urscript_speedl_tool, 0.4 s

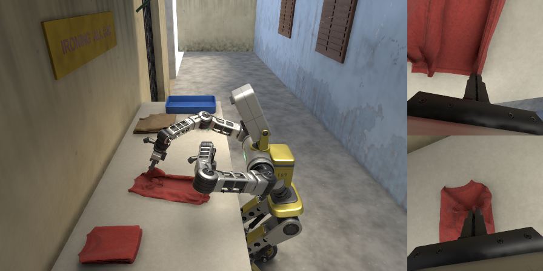R -283 827 1257, -40 92 4, 10 0 99, 4. L 19 867 1212, 3 98 17, 19 -18 97, 2. Base. Camera 923, 0 45 89, 100 1 0

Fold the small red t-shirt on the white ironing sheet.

speedl(in_tool([-0.013, -0.096, 0.050, 0.23, 0.06, -0.50]), a=5) # right
rq_move(242) # right
speedl(in_tool([0.000, -0.051, 0.021, -0.25, -0.01, 0.00]), a=5) # left
rq_move(255) # left
set_base([0.000, 0.000, 0.000])
